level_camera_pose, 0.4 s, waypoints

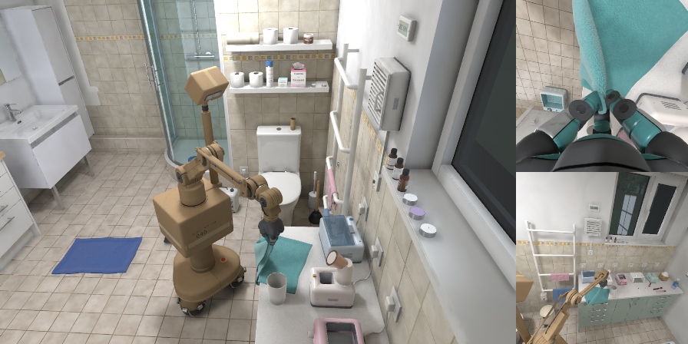R 19 997 1033, 0 100 0, 93 0 -38, 2, tips 0 -10 119, 12 7 121, -10 6 120. Camera 1164, -2 54 84, 100 4 0
R505749508500600500593500462002t500500500i500500500m500500500

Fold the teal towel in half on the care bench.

R519761520500600500593500462009t500521483i474485474m524486475
